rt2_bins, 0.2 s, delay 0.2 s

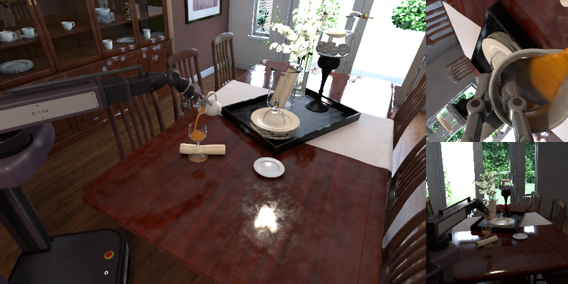R 778 204 285, 76 -13 -63, -51 47 -72, 8. Camera 609 -816 819, 15 80 -58, 98 -18 1

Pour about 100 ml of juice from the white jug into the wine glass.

0 127 127 130 130 125 128 255
